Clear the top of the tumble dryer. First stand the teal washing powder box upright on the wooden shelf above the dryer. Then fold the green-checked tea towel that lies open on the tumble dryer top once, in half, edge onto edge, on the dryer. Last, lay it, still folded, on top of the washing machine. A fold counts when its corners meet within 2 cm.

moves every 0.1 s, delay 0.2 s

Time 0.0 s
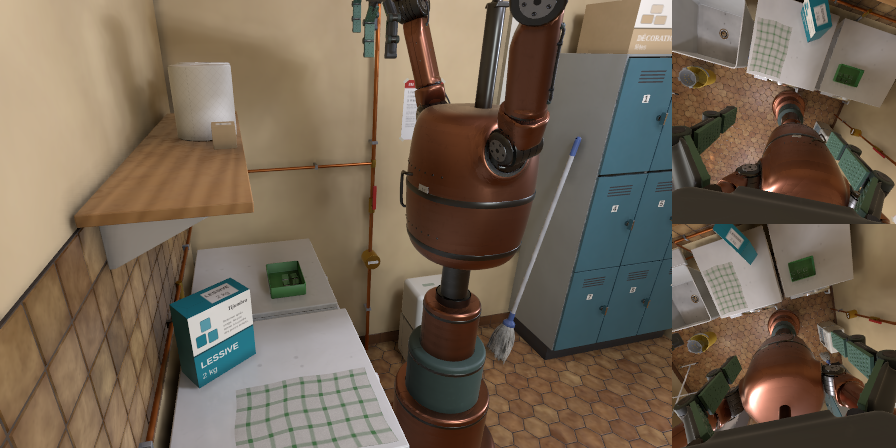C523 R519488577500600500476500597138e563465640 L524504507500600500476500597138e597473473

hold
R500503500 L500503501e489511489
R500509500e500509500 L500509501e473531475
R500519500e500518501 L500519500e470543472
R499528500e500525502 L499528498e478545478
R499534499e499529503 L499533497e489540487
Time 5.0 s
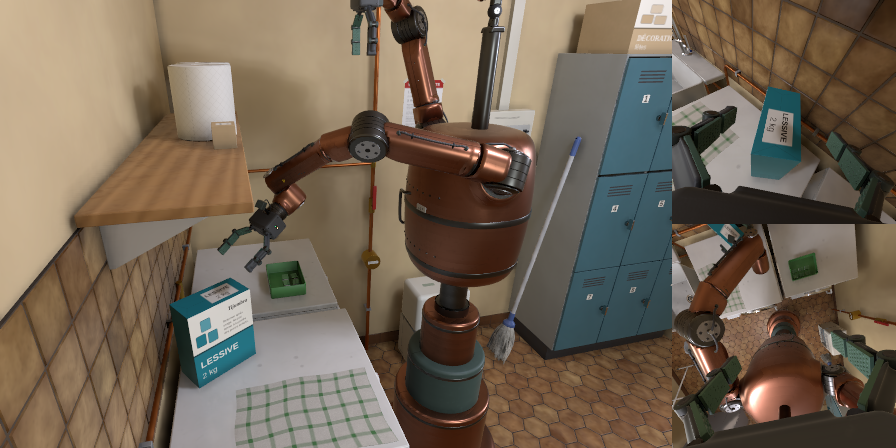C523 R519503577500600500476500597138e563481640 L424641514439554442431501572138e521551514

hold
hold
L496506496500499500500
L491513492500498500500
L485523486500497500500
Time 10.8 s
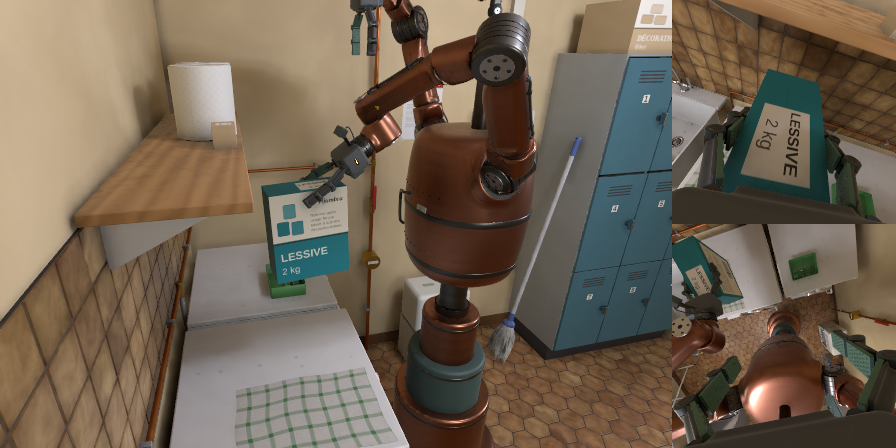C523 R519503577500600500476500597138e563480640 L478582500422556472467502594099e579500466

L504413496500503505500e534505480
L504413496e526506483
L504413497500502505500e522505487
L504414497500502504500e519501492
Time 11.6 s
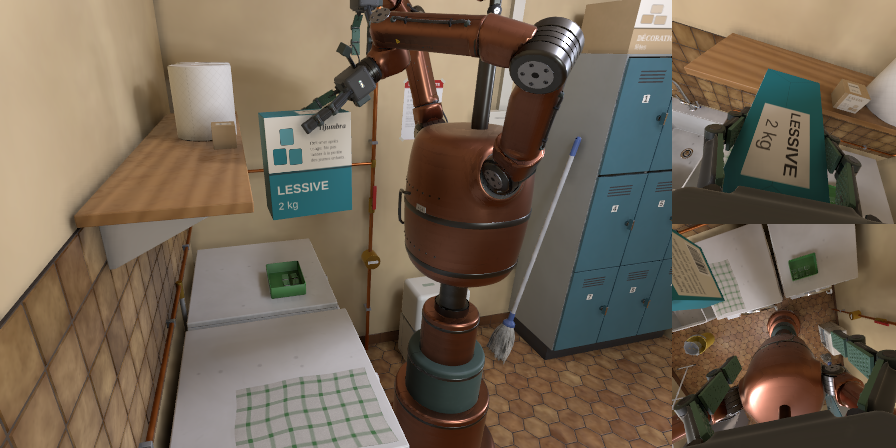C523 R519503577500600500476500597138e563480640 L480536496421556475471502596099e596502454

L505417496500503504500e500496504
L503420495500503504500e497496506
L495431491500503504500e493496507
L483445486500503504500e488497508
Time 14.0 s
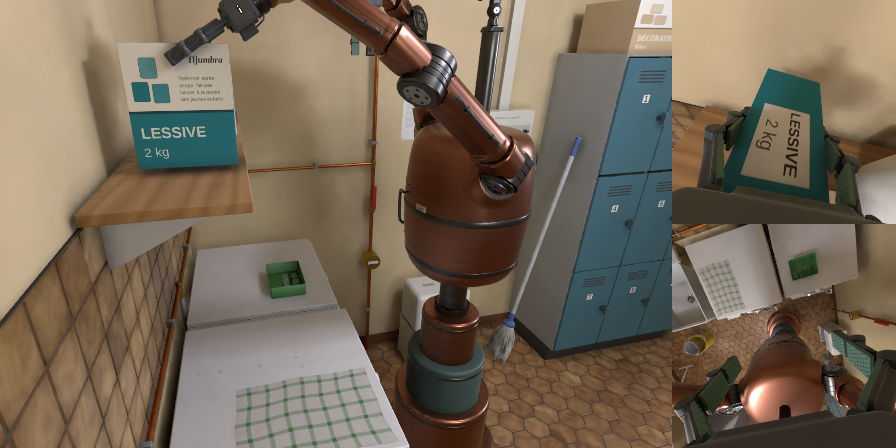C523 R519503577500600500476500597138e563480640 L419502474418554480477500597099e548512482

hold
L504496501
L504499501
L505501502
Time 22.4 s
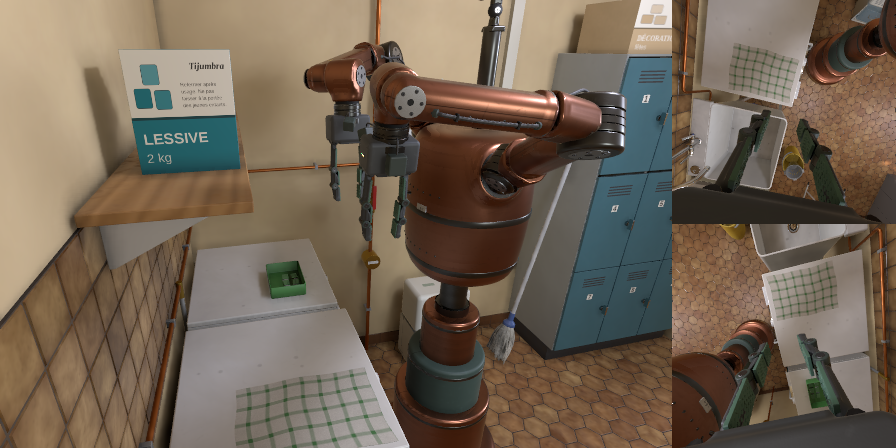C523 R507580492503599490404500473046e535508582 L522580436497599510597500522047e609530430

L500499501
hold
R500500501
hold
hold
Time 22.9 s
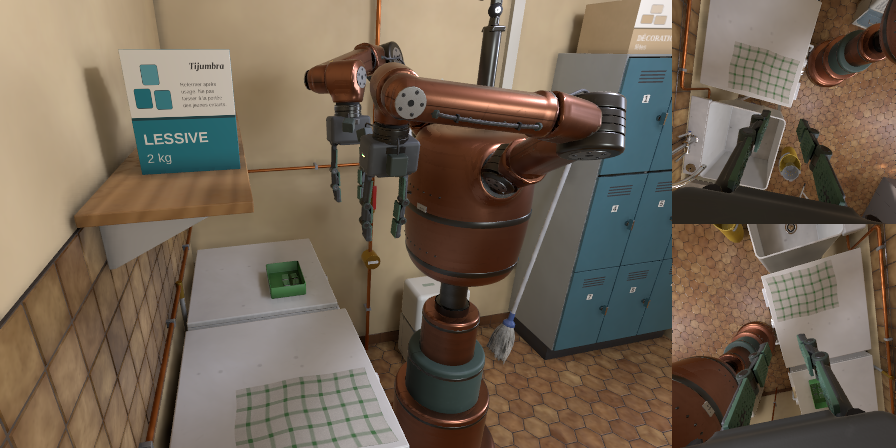C523 R507580491503599490403500475046e535509581 L522580436497599510597500525047e609531430

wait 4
R500500501 L501500502
R500502501e499504500 L501502502e499505499
R500506501e498508501 L500506501e498512498
R500511501e496514501 L500511500e498519497
R500516501e495518501 L500516500e497524496
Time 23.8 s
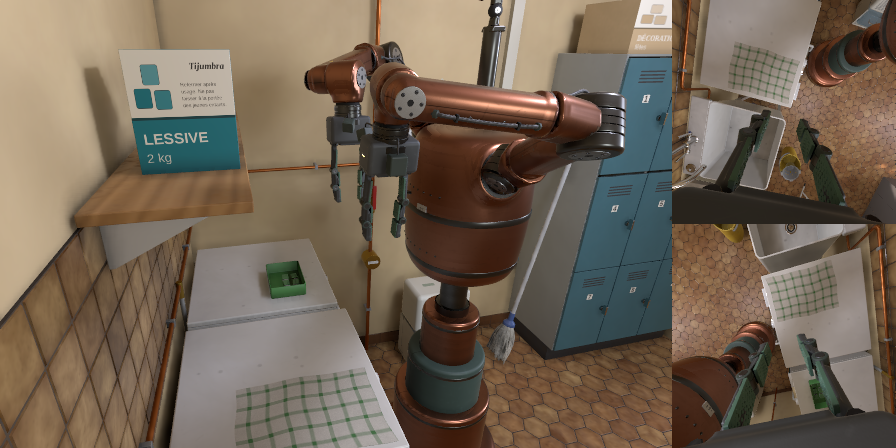C523 R507581491503599490403500475046e535509581 L522580437497599510597500525047e609531430

R500520501e495523501 L500520501e498528496
R500524501e495527501 L500524501e497533496
R500528501e495531501 L500528501e497536496
R500532501e494533501 L500532500e498539496
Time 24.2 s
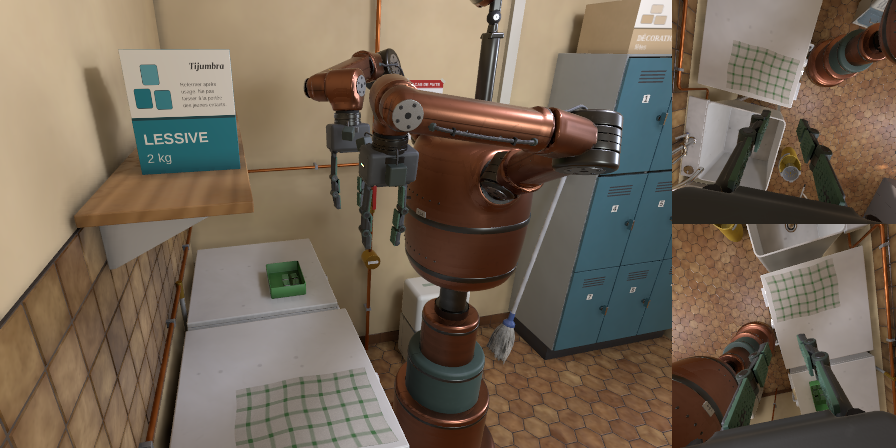C523 R507586491503599490403500475046e533514582 L522586437497599510597500525047e608537429

R500537500e493534501 L500536500e498540496
R500536500e493534501 L500536500e498539496
R500535500e494533501 L500534501e498538496
R500531501e495532501 L500531501e498536497
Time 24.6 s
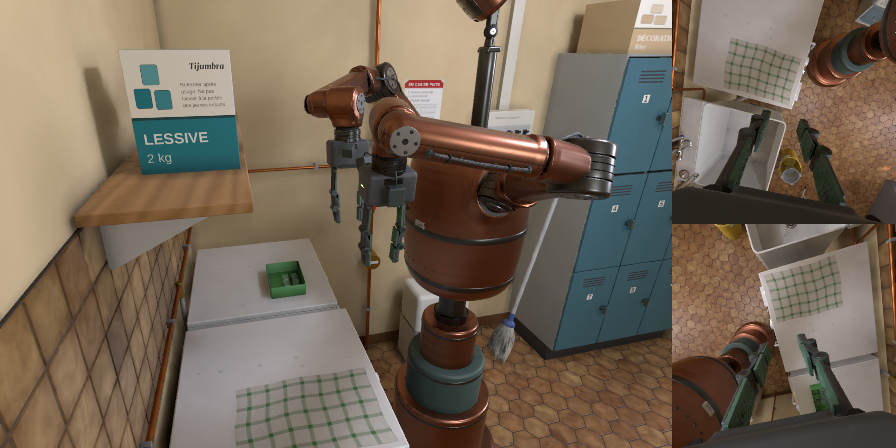C523 R507596491503599490403500475046e532523582 L522596437497599510597500525047e608549428

R500532501e495532501 L500532501e497536497
R500531501e495532501 L500531501e497536497
R500531501e494532501 L500532501e497536497
R500531501e494532501 L500531501e497536497
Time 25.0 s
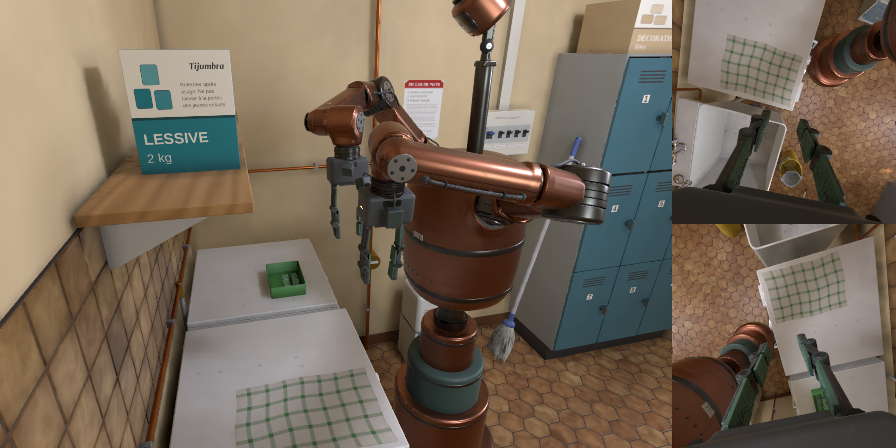C523 R507606491503599490403500475046e530533583 L521606437497599510597500525047e608560427

R500532501e494532500 L500532501e497536497
R500532501e494532500 L500532501e497536497
R500531500e495531500 L500530500e497536497
R500531500e494531500 L500531500e497536497
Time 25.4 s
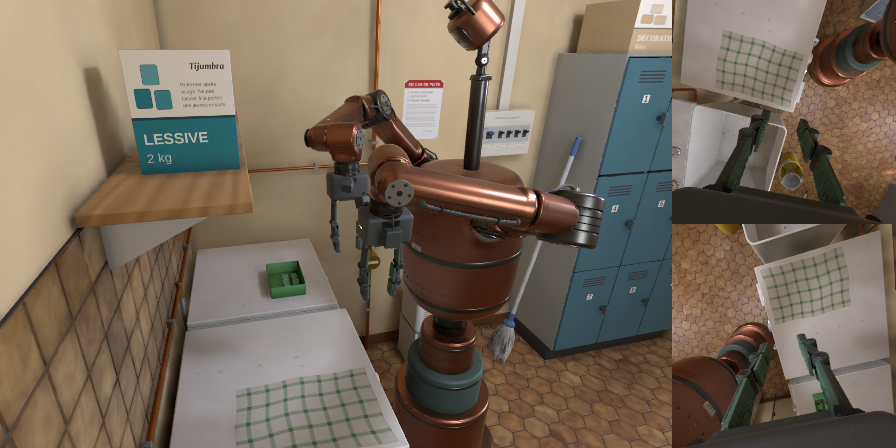C523 R507616491503599490403500475046e528543583 L521616437497599510597500525047e607572426

R500530500e494530500 L500530500500500499500e497535497
R500529501e494529500 L500529501e497534497
R500530501e494529500 L500530501e497534497
R500530501e494529500 L500530501e498534497
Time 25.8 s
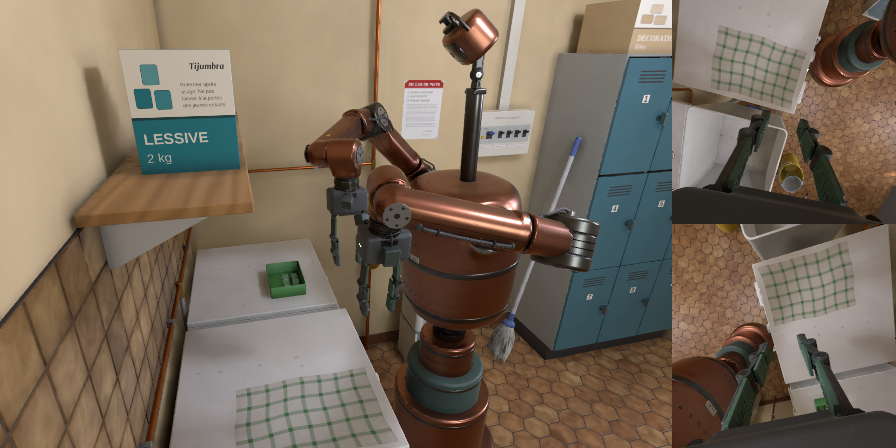C523 R507626491503599490403500475046e526553583 L521626436498599510597500525047e606583425

R500531501e493530500 L500531501e498535497
R500531501e492531501 L500532500e498536497
R500530501e492531500 L499531500e498536497
R500533501e491531500 L499532500e498537497
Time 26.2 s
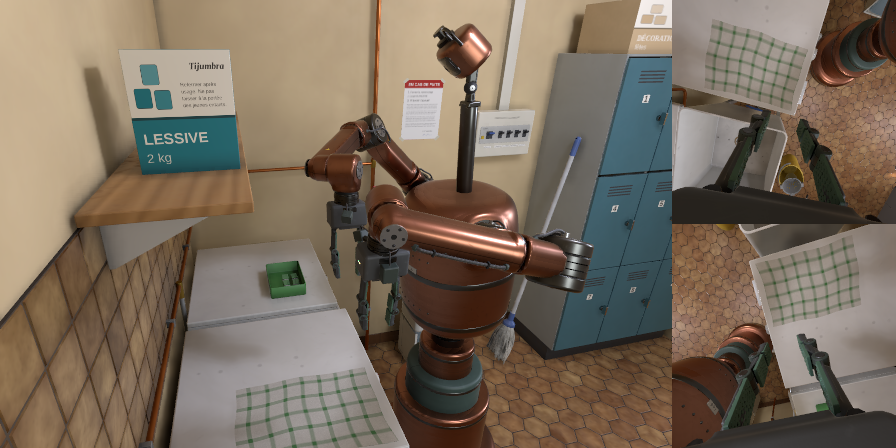C523 R507635491503599490403500475046e524561584 L521635437498599510597499525047e606593424

R500531500e492530500 L500530501e498536497
R500531500500500499500e492530500 L500531501e498535497
R500530500e492530500 L500530501e498535497
R500531501e491530500 L500531500e498536497
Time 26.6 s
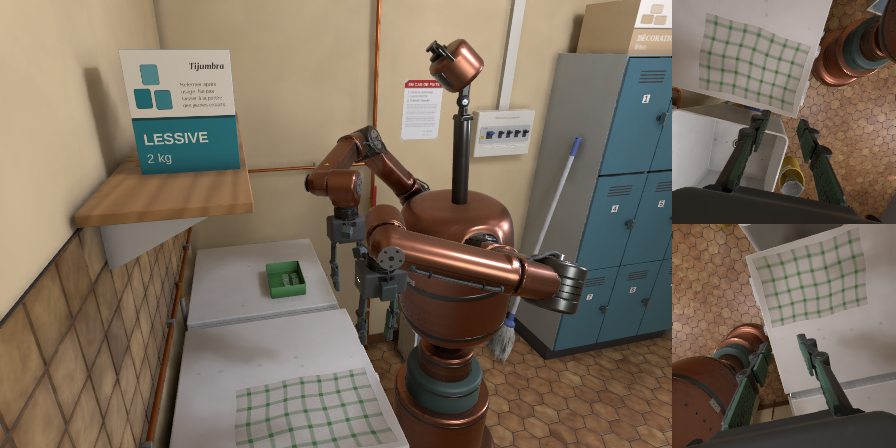C523 R507645491503599490403500475046e522571584 L521645436498599510597499525047e605604423

R500531501e491530501 L500531500e498536497
R500531501e490530501 L500531500e498536497
R500531501e490530501 L500531501e498536497
R500532501e489531500 L500531501e498536497
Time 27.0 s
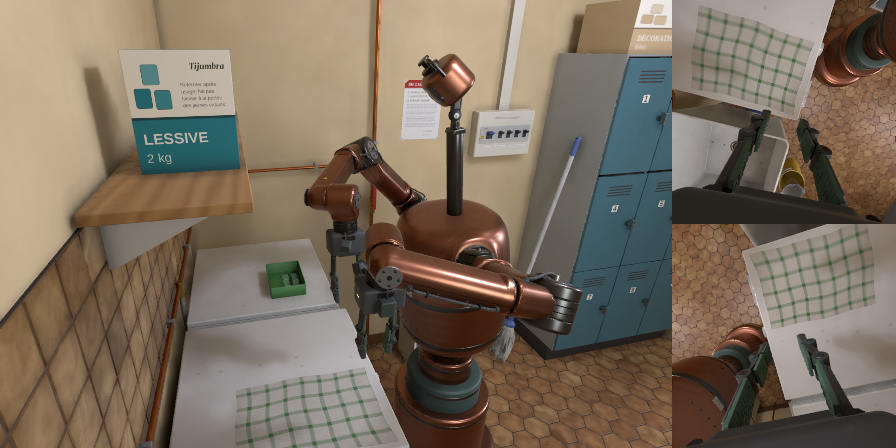C523 R507655491503599490403501475046e519580584 L521654436498599510597499525047e604615422

R500532501e489531500 L500531501e498536497
R500531500e489531500 L501532500e498536497
R500531500e489530500 L501531501e498536497
R501530501e489529500 L501530501e499534497
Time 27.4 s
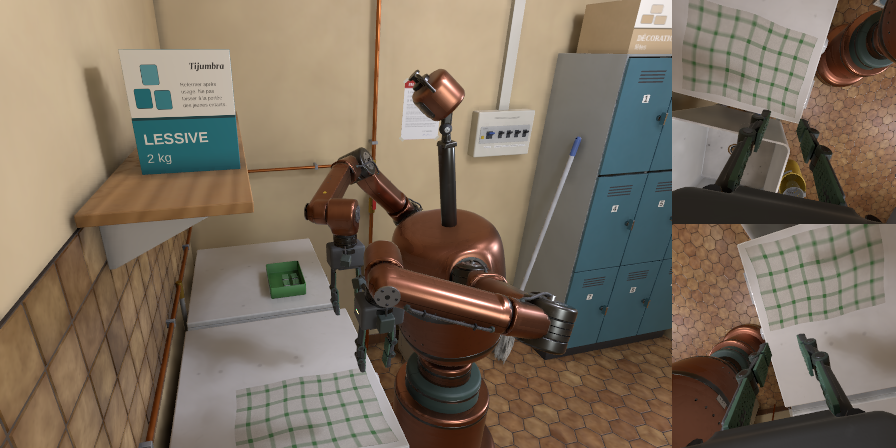C523 R507664491503599490403501475046e516589585 L521664436498599510597499525047e604626421

R501527501e489528501 L501527501e499532498
R502523501e490527501 L501523501500500500500e498531498
R501519501e491524501 L501518501e498528498
R501515501500500501500e493519500 L501514500e498522499
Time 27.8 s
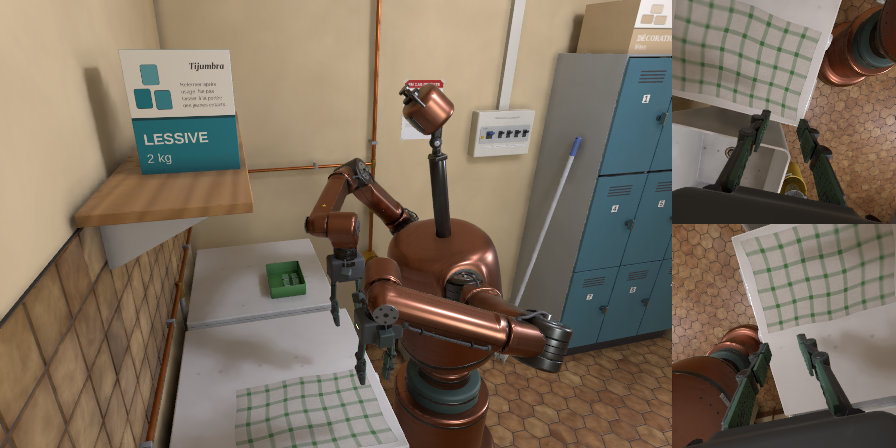C523 R507673491503599490403501475046e513598585 L521673437498599510597499525047e603637421

R501509501e494513500 L501510501e499514499
hold
L501502501
hold
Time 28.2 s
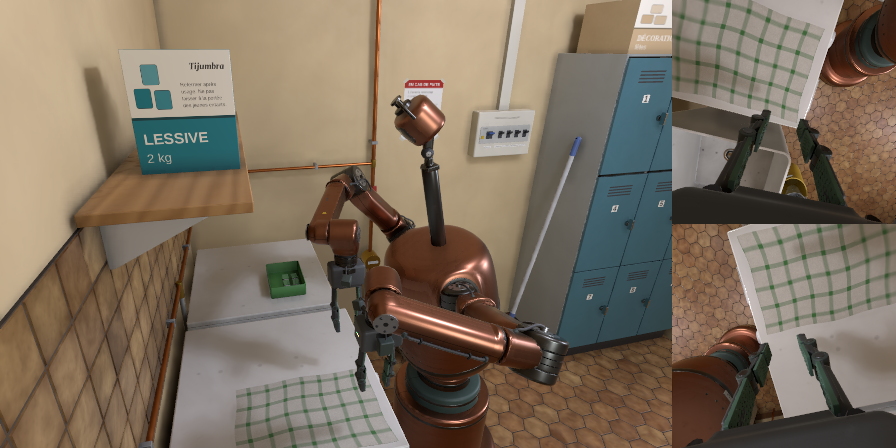C523 R507678491503599490403500475046e510604586 L521678437498599510597500525047e603644420

hold
hold
hold
R503509499 L503509499
R506519498 L505520498
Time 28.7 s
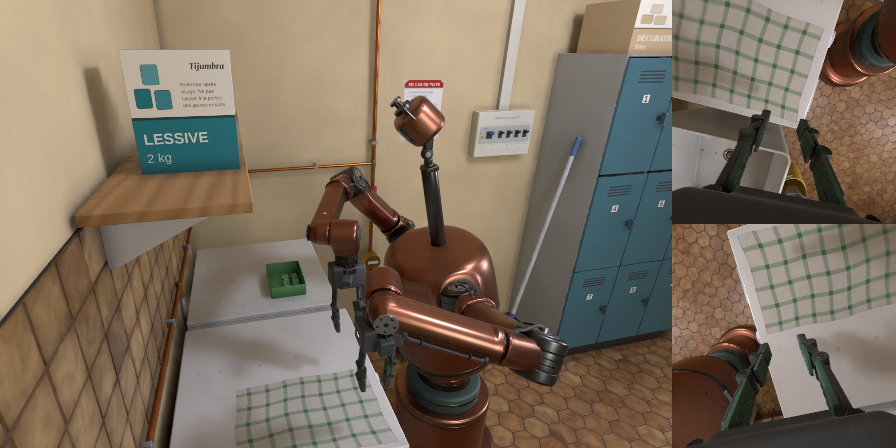C523 R507678492502599490403500475046e510605586 L522678437498599510597499525047e603645420

R510535496 L508535496
R513547495500501500500 L510547495500500501500
R513555495 L510555494
R512558496 L510558495
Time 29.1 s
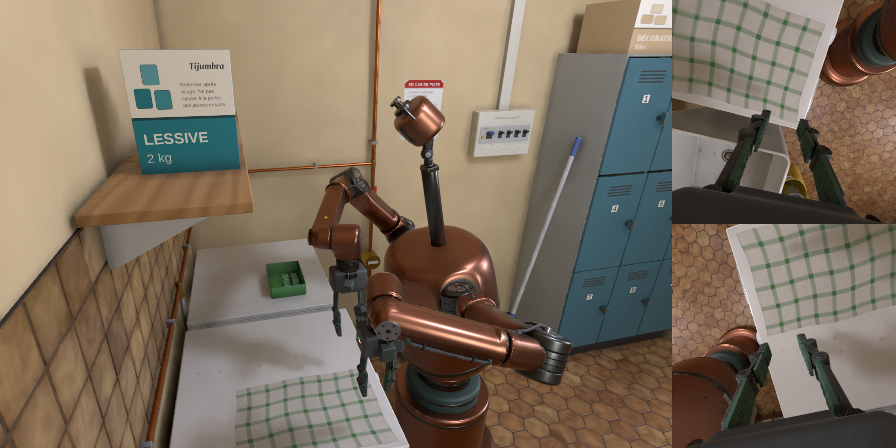C523 R509683491502599490403500475046e510606585 L523683436498599510597499525047e606645421

R510553497 L508553496500501501500
R507546498 L506546498
R505539499 L504539499
R503535499 L503534499
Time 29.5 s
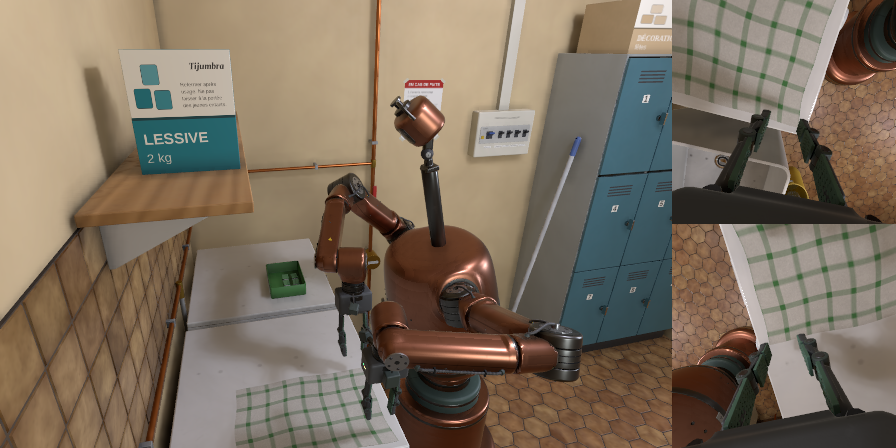C523 R512700489502599490403500476046e508611581 L526700434498599510597500524047e613645422

R502531500 L502530499
R501527500 L502526500
R501518500 L501518500
hold
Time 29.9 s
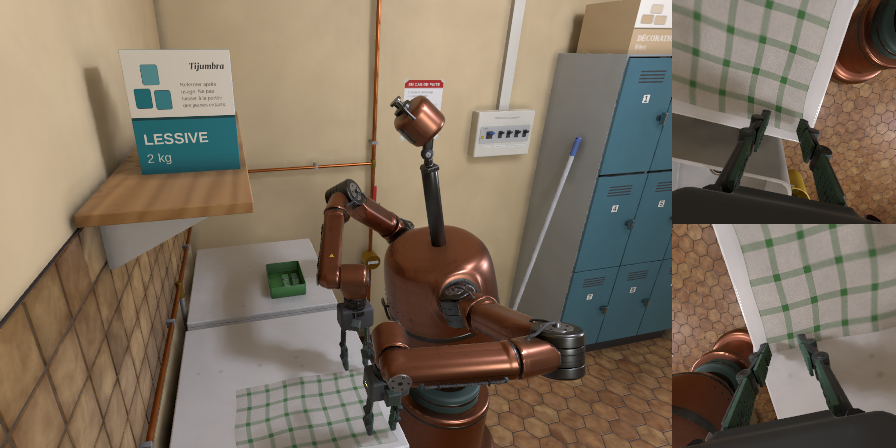C523 R513711489502599490403500476046e506615577 L527711434497599510597500524047e615644423

hold
hold
hold
hold
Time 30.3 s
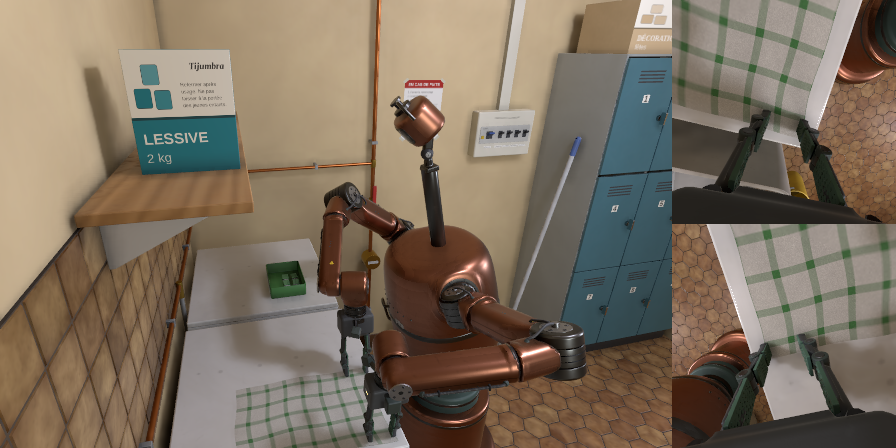C523 R514716489502599490403500476046e505616576 L527716434497599510597500524047e615644423

hold
R500502501 L501502500
R500503500 L501503501
hold
R500504500
R500504500501500499500 L500504500
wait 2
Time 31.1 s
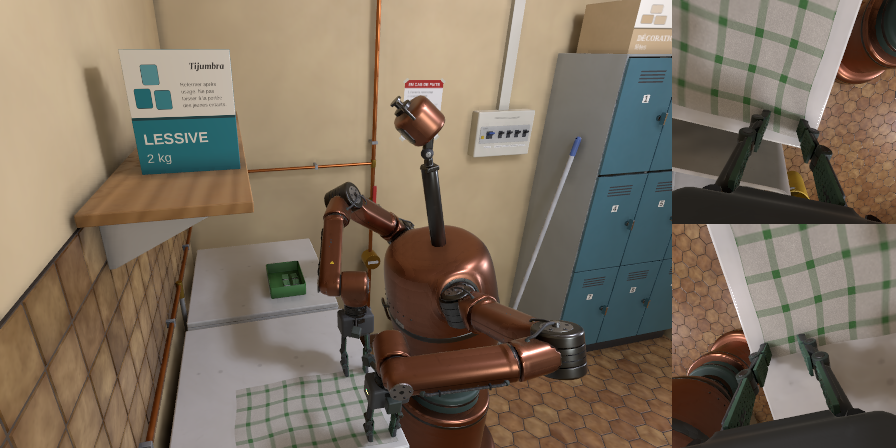C523 R514716489502599489403499476046e505616576 L527716434497599510597501524047e616644423

hold
hold
R500504500500500499492 L500504500500500499490
R499504500 L498504500500500500490
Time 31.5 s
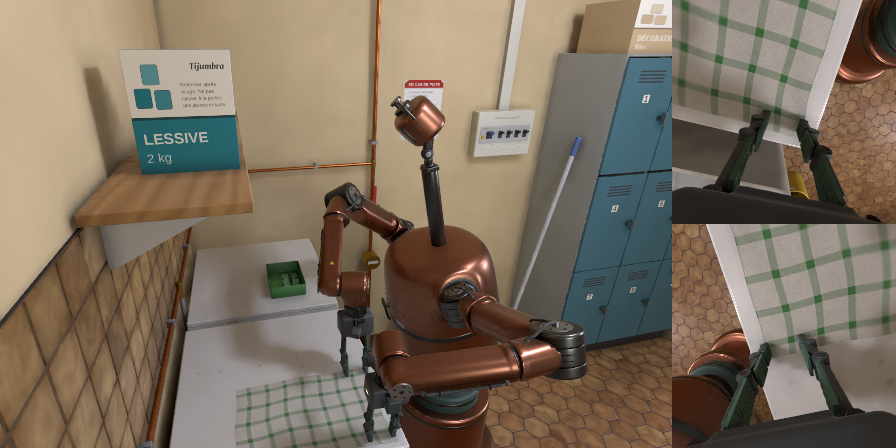C523 R514716489502599490403500476046e506617576 L527716434497599510597501524047e616644423

R497504500500500499490 L497504499500500500490
R496504500500500499490 L495504499500500500490
R495504500500500499490 L495504499500500499490
R494504499500500499490 L493504498500500499490
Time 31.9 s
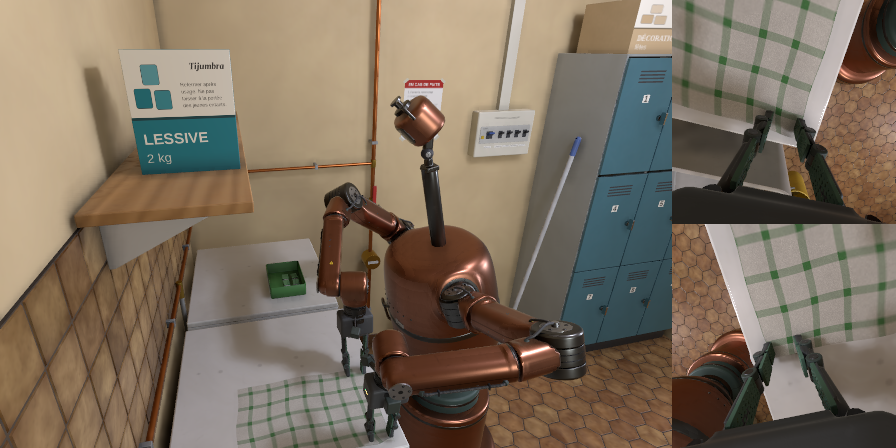C523 R513716488502599490403500476034e505617576 L526716434497599510597501524037e615644423

R494504499500500499490 L493504498500500500490
R493504498 L493504499500500500490
R493504498500500500491 L493504499500500500490
R493504498 L493504499500500500490
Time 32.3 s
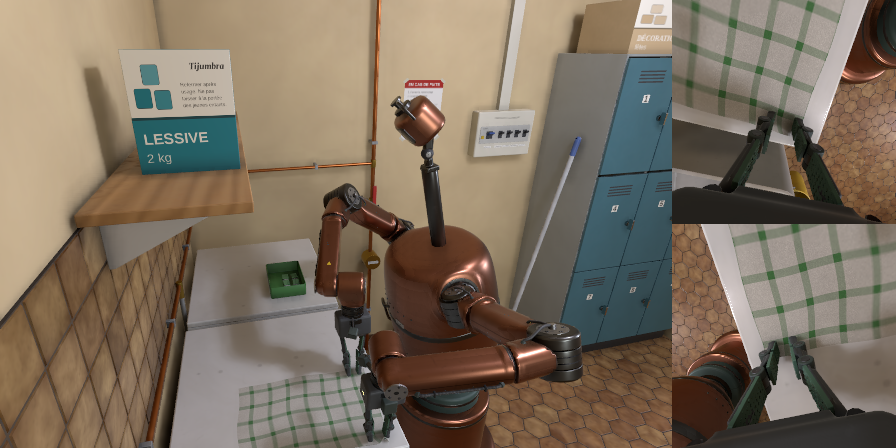C523 R512716488503599490403500476016e505618576 L525716433497599510597500524028e613645422

R493504497501500500488 L493503500500500500490
R493504498 L494503500500500500491
R494504497 L493503500500500500492
R495503498 L495503500500500500494
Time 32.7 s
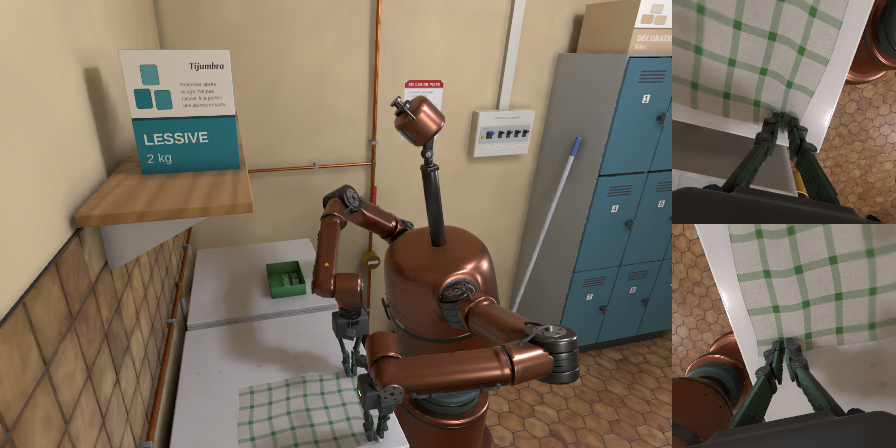C523 R510716487502599490403500476003e504619576 L523716433497599510597500524014e611646422

R497503499 L497503500
hold
hold
R499497500500502500510
